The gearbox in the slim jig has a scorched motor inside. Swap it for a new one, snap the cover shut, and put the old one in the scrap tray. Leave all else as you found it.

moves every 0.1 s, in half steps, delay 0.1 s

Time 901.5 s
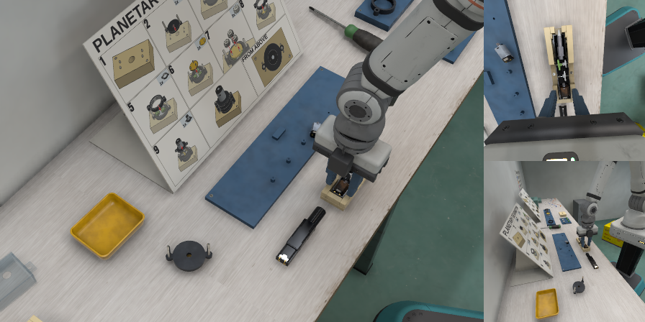C553 R547732409500600500582499442033e586590391

R500500500500500500497
hold
R500500500500500500494
R502502501500500500494
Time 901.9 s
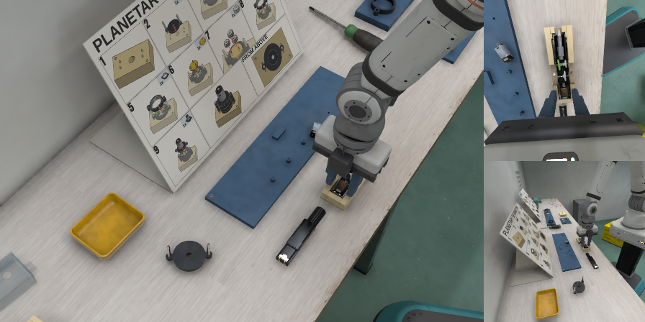C553 R547732409500600500582499442027e586590391

R502504499500498500495
R502506499
R500504500
hold
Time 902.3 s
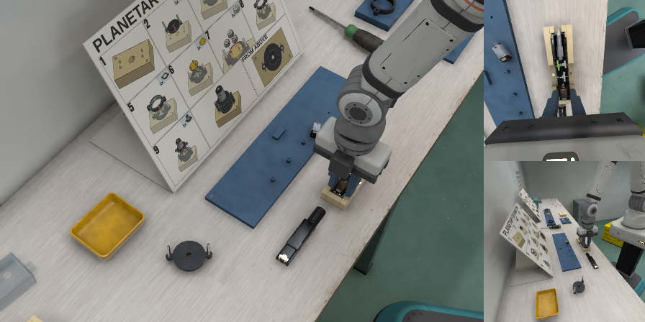C553 R548733409501600500582499443022e586591391

R500502500
R500502500500500500494
hold
R500502500500500500494
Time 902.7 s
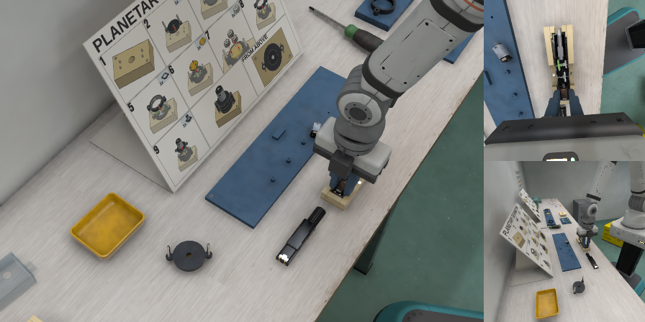C553 R548733409500600500582499443016e585591391

hold
R500506500500500500496
R500508500500500500497
R500508500500500500497
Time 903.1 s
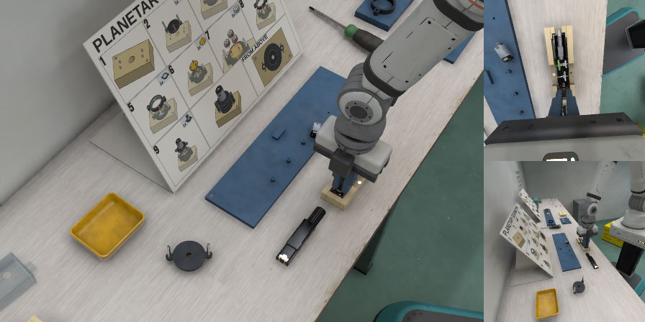C553 R548732409500600500582500443005e586590391

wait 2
R500506500
R500504500
R500502500
R500500500
hold
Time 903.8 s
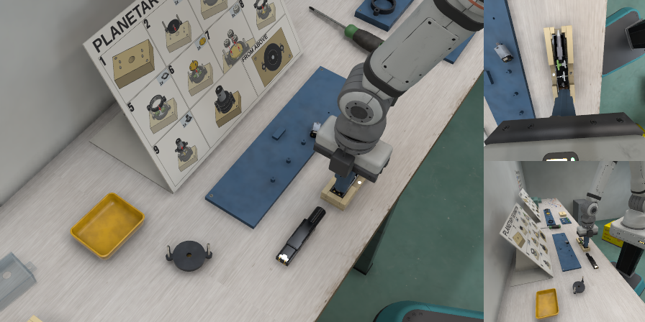C553 R548732409500600500582500443000e586590391

hold
R500494500500500500531
R500490500500494500500
R500492500500458500500
R500498500500418500500
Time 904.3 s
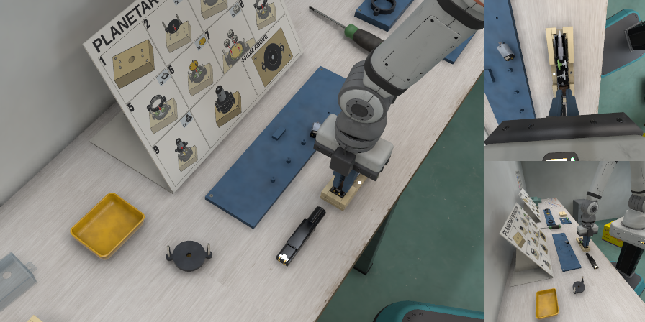C553 R548731409500600500586500448011e587589390

R500500500500400500500
R500500500500398500500
R500500500500398500500
R500500500500396500500
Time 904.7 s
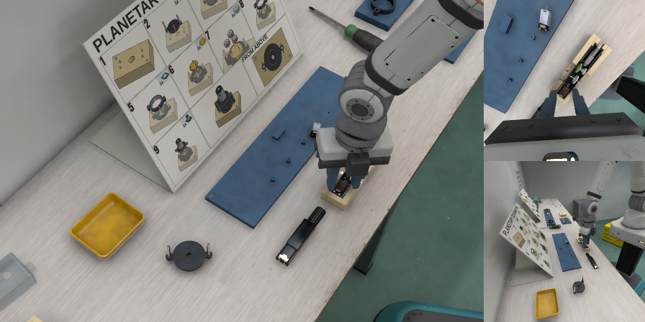C553 R547730409500600500596500529031e587589390

R500500500500396500500
R500500500500404500500
R500500500500442500500
R500500500500480500500
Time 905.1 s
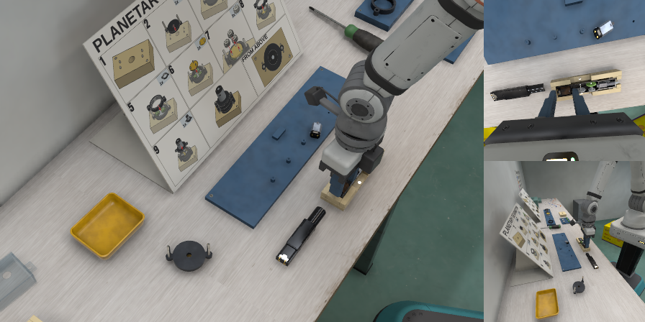C553 R547731408500600500561500580031e587589390

hold
hold
R499506502
R499512502
R499512502
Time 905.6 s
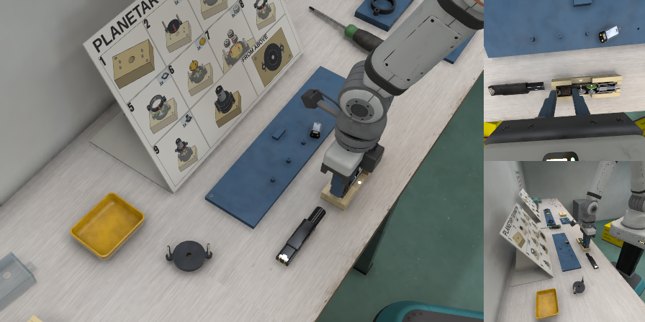C553 R547731409500600500558500582031e586590391

R500506500
R500502500
hold
hold
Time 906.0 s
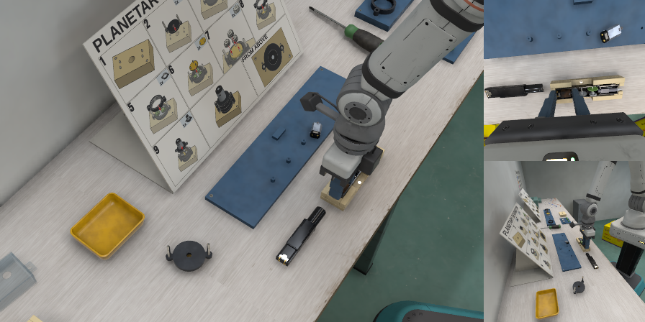C553 R547733409500600500558500582031e585591391

R500500500500500500494
hold
R500500500500500500494
R500502500500500500494
hold
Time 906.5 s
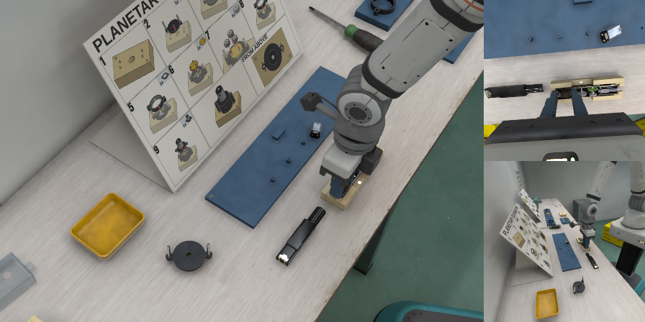C553 R547733409500600500558500582026e585591391

R500500500500500500494
hold
hold
R500502500500500500494
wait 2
R500500500
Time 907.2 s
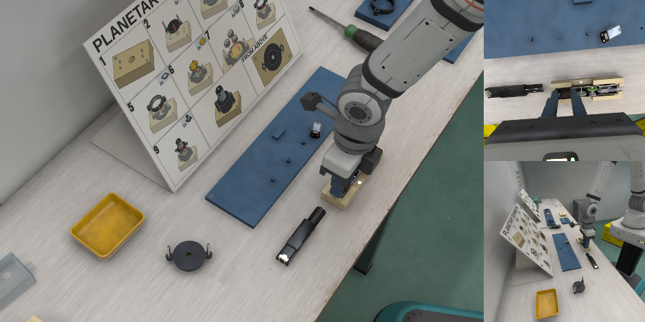C553 R547733409500600500558500582024e586591391

R500498500
R500494500
R500492500
hold
hold
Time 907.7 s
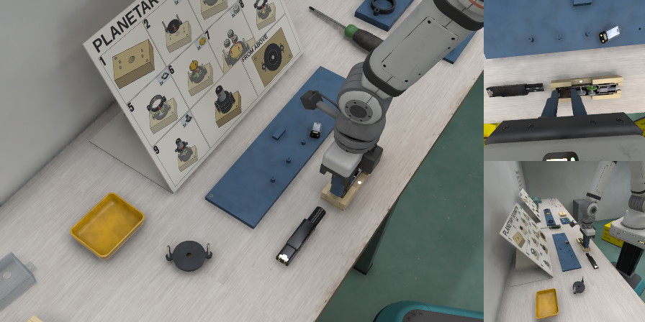C553 R547732409500600500558500582024e586590391

hold
R502494501
R502486501
R501480498
R498476499
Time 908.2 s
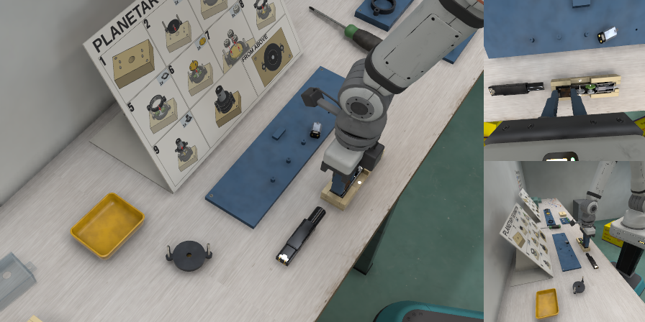C553 R547730409500600500558500582024e588589390

R490470497
R479464494
R464464489498502499500
R450468487
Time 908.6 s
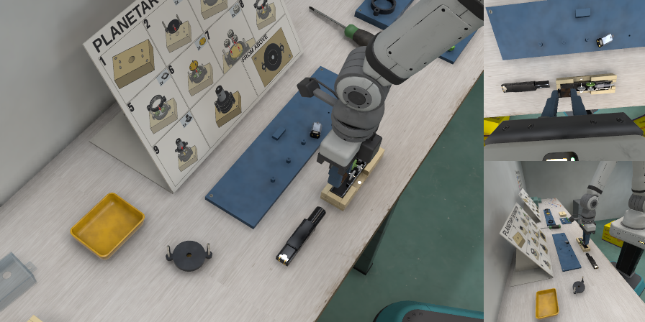C553 R543722407500600500558500581024e592586387

R438474484500502500500
R428476483
R420478481
R412480481
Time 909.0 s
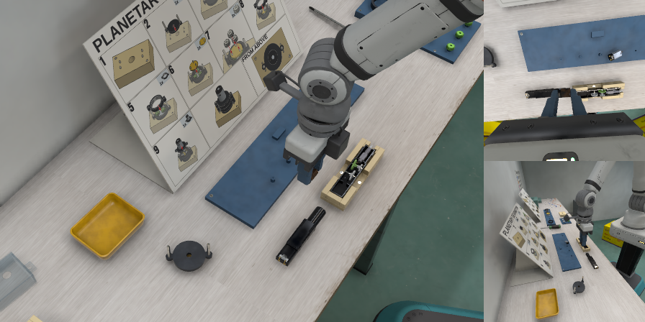C553 R527716404500600500559500581024e587588384

R406484479500502500500
R403488476
R401492475499502502500
R397496476
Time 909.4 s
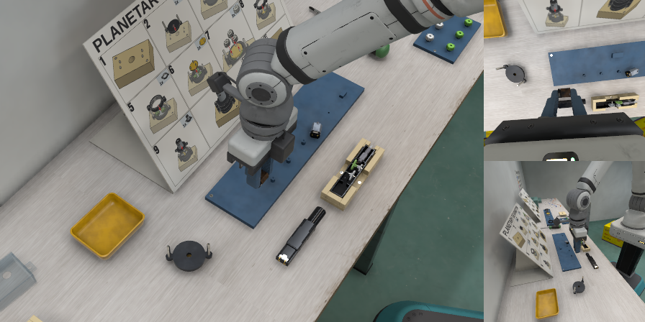C553 R506713399501600500560499580024e576595382

R395500476499502502500
R395506476
R398510477
R402514478499502502500
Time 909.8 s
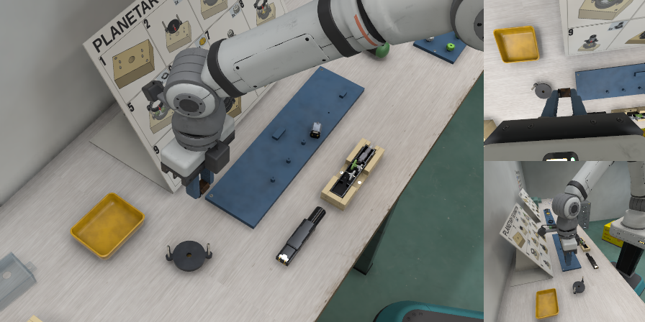C553 R486714394501600500561500579024e565604381

R408520480
R412524481
R422532483500502500500
R431538486
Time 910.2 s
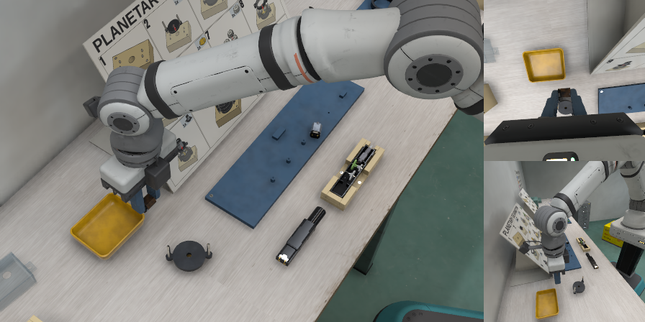C553 R464720389501600500562500578024e549624379

R445544490
R456546493
R470546497499502502500
R481542501
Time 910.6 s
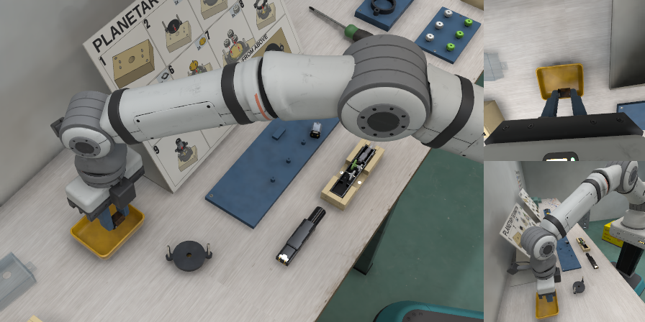C553 R454729388501600500562500578024e542637379

R491532502
R498520501
hold
hold
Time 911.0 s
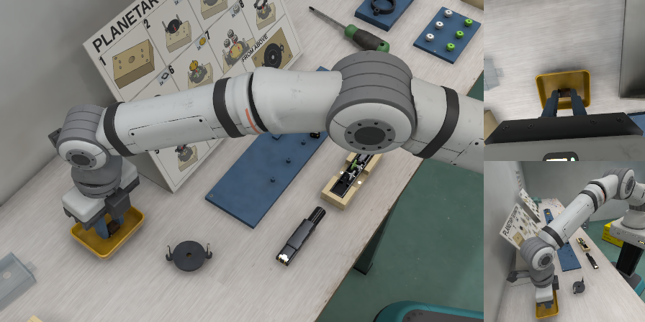C553 R452734388500600499563501578024e540644379

R502506501500500500515
R502506501500500500509
hold
hold
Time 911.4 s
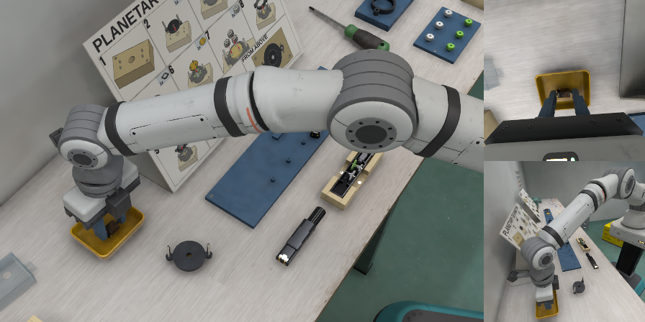C553 R452735388500600499563501578033e540644379

R500492500
R500476500
R500474500
hold
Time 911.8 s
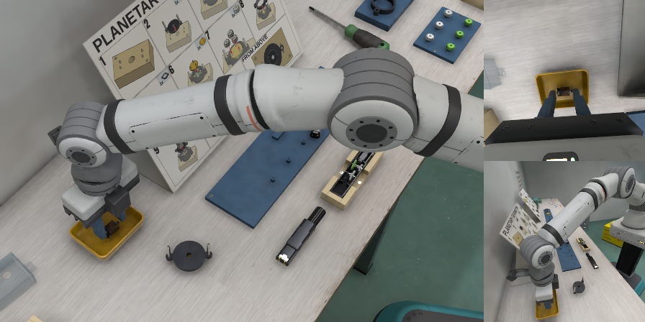C553 R452732388500600499563501578033e540642379

hold
hold
R506482502500496500500
R513464504500494500500
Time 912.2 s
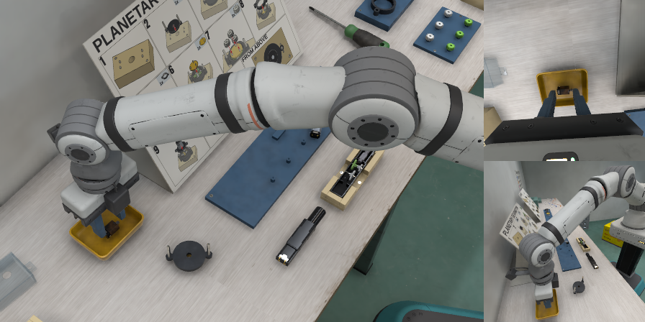C553 R453730388500600499562500579033e541641379

R526458512502492501500
R536464519500490500500
R547466526500490500500
R556468531500492500500
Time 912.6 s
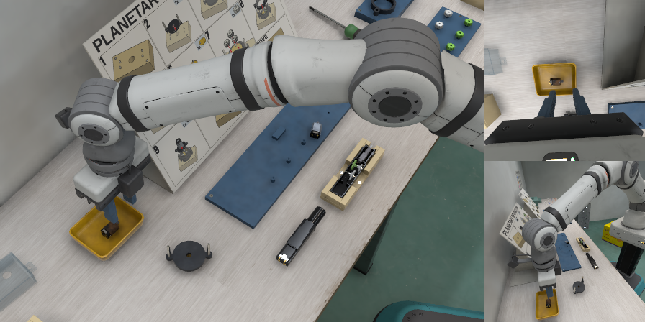C553 R459723391500600500557501582033e545632380

R565474535501492498500
R571480542501490498500
R575482545500490500500
R580484546500492500500
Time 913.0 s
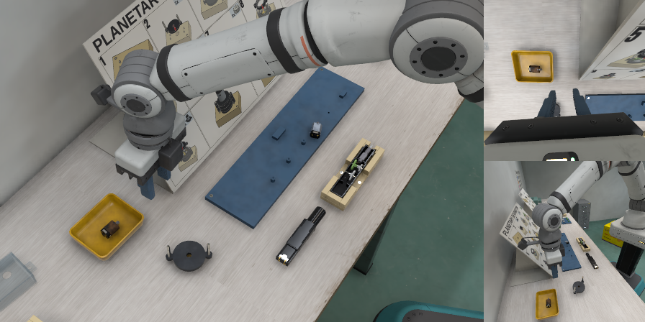C553 R475717400499600500551500586033e557614385

R584488547501492498500
R584492549501490498500
R585496552500490500500
R587498552500492500500
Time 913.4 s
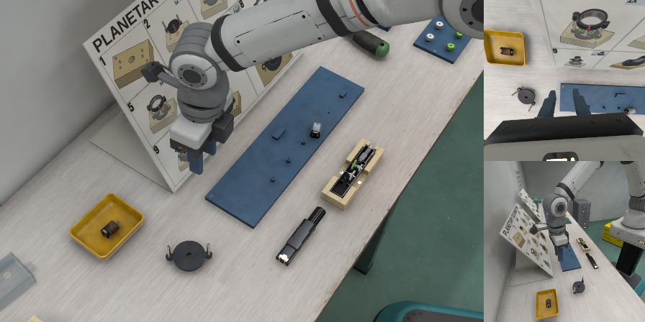C553 R494716411499600500544500590033e568603389

R587502552501492498500
R585506552501492498500
R581510551501490498500
R579512550501490498500
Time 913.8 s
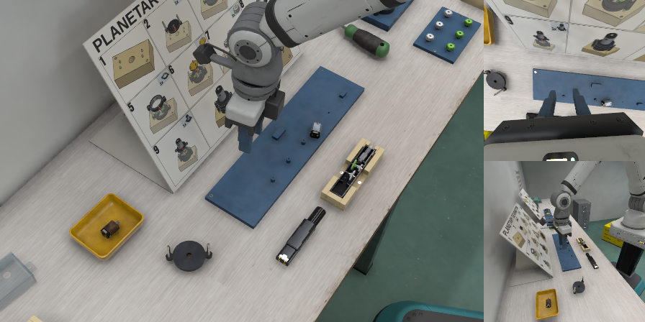C553 R513717423500600500538500592033e577597394

R574516546500492500500
R571518543500492500500
R563520541501492498500
R558524538501490498500
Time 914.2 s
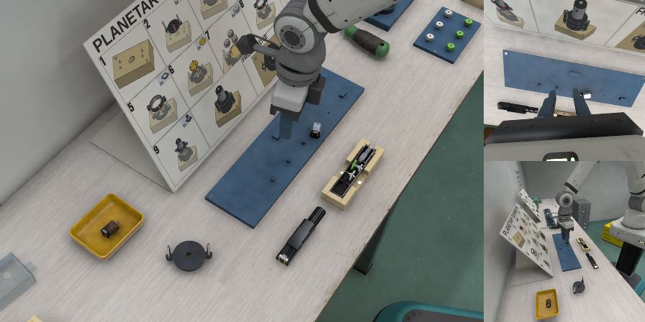C553 R528721432500600500532500595033e583595400

R549528531500490500500
R542530527500492500500
R533530522501492498500
R524530517501492498500
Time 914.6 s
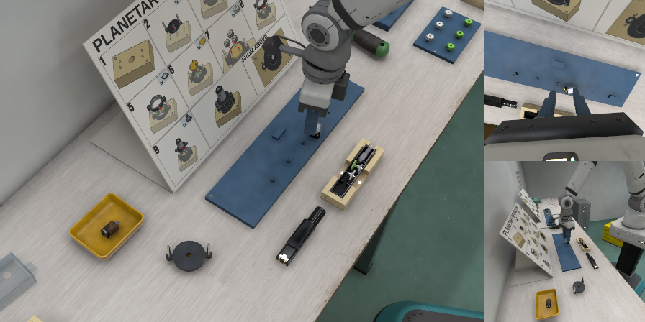C553 R537727438500600499526501596033e585595404

R512518510
R503506503502498501500
hold
R500498500500500500500
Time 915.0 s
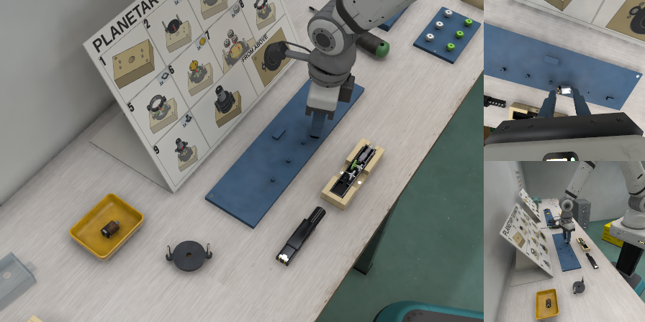C553 R539730440500600500523500597033e584597406

hold
R500502500
R499508502
R498514501500498500500
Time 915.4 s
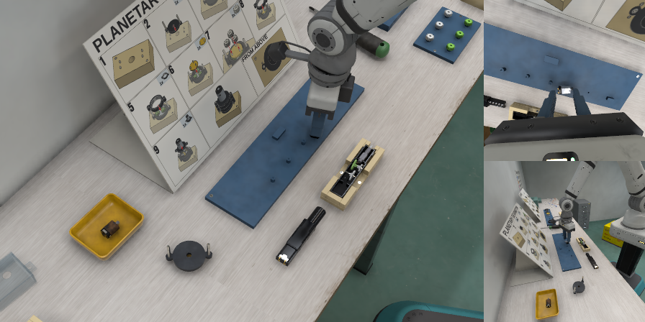C553 R539731440500600500523500597033e584597407

R498514501
R498510501
R500506500
hold
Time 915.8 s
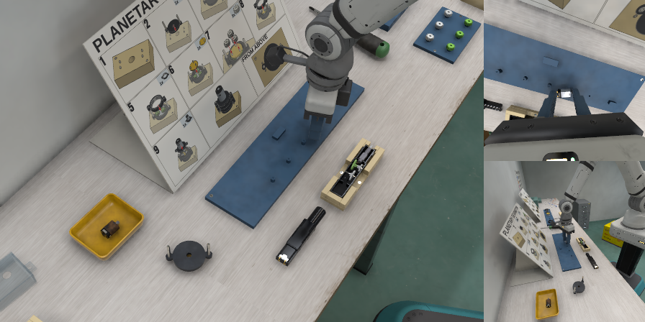C553 R539733440500600500522500598033e583599408

hold
hold
R500498500500500500495
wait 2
R500500500500500500495
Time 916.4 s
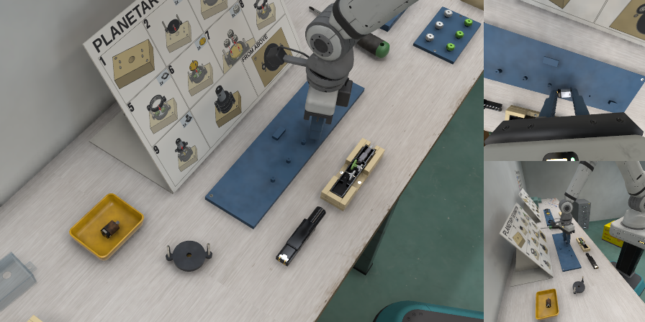C553 R539733440500600500522500598028e583599408

hold
R502500501500500500495
hold
R500500500500500500495
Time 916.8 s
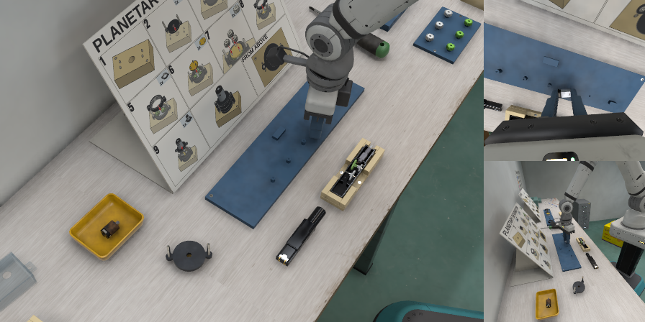C553 R539733440500600500522500598024e583599408

hold
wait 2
R500494500
R500486500500502500500
R502478494500506500500
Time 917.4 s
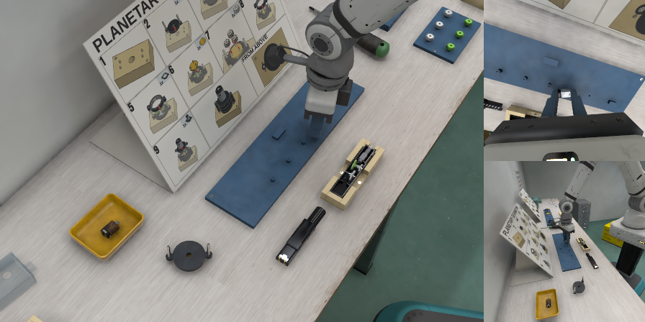C553 R539732440500600500523500597024e583598407

R503474488500512500500
R507474475500514500500
R511476462500514500500
R512480451500514500500
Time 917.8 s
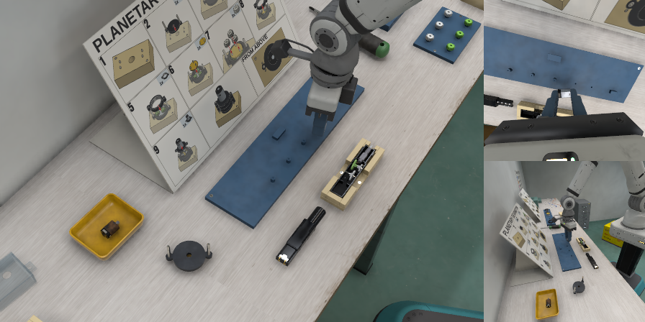C553 R540726435500600500532500595024e587593402

R514486446498514499500
R517492442498514499500
R517496440500514500500
R517498440500514500500
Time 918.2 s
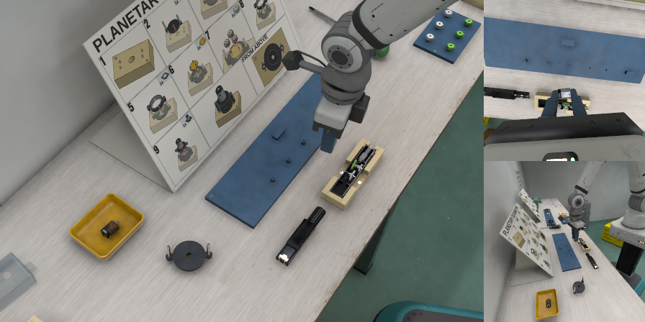C553 R543724424500600500541500591024e589590397

R516504444500516500500
R513510450500516500500
R511516455498514499500
R509520469498514499500
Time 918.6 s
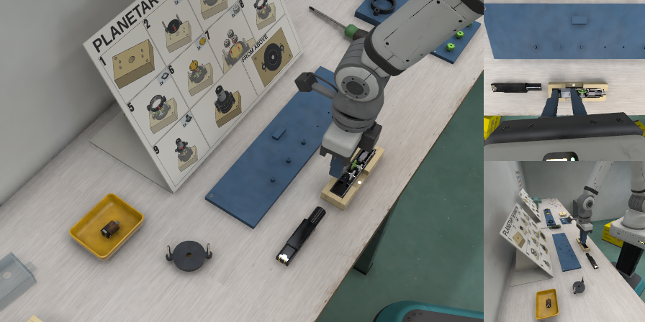C553 R546726411500600500552500585024e590588390

R506522481499514502500
R503514490
R501504498500502500500
hold
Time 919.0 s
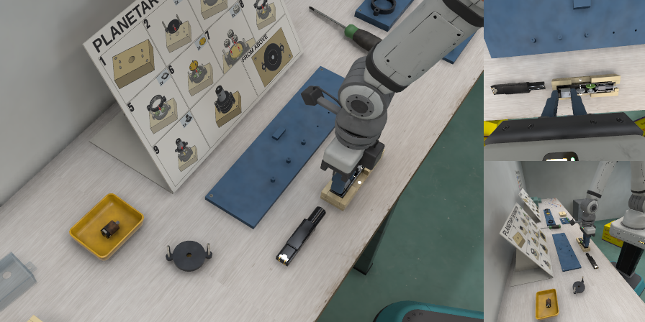C553 R547729409500600500558500582024e588589390

hold
R502502501
R502504501
R500506500
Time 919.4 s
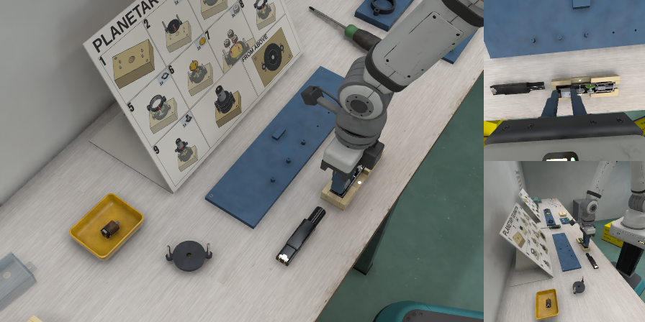C553 R547730409500600500558500582024e588589390

R500508500
R500510500
R502510501
R502508501
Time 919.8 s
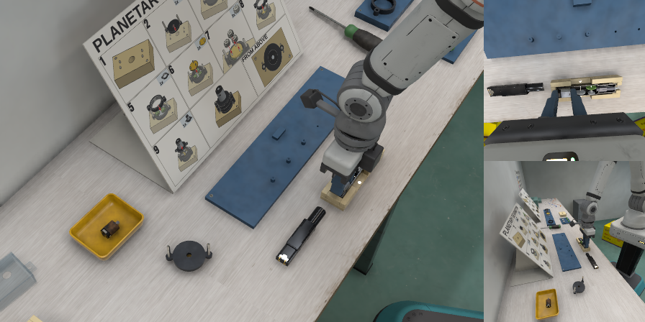C553 R547732409500600500558500582024e586590391

R500506500
R500504500
R500504500
hold
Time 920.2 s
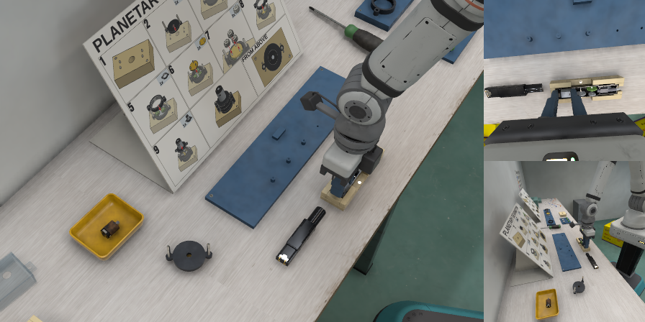C553 R547733409500600500558500582024e586591392

hold
R500500500
R498500499500500500514
R498498499500500500506
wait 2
R502498501
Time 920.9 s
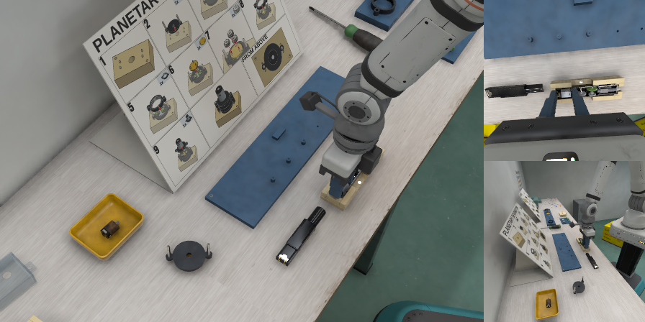C553 R547732409500600500558500582030e586591391

R502488501
R500478500
R500482500
hold
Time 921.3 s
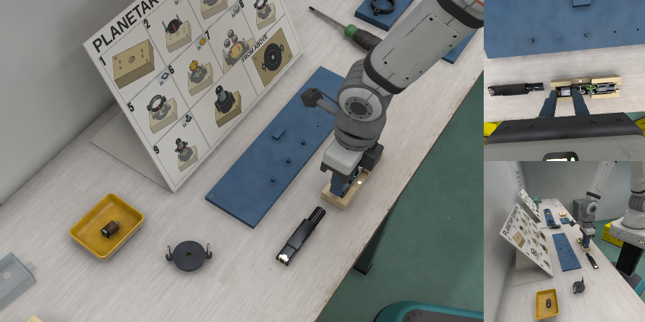C553 R547730409500600500558500582030e588589390

hold
R497498495500516500504
R495494490500532500500
R491492487500538500500
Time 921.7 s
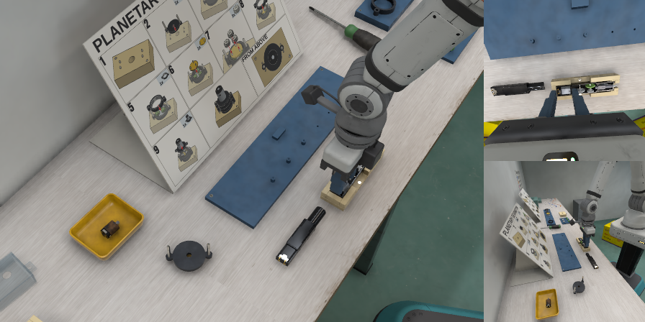C553 R547729408500600500564500577030e588589389

R489492486500538500500
R486494483500538500500
R483494480500536500500
R483496480500536500500
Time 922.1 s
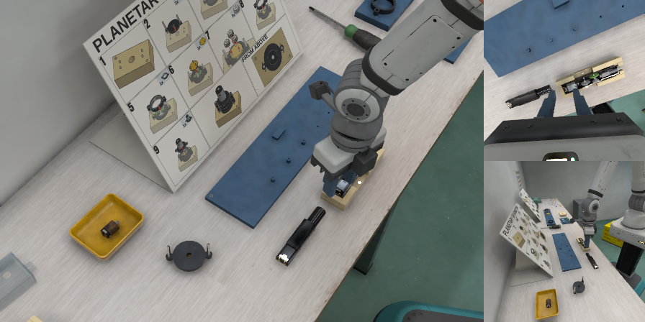C553 R544727405500600500583500555034e588588387

R481496478500538500500
R482496476500538500500
R480498475500538500500
R480500475500538500500
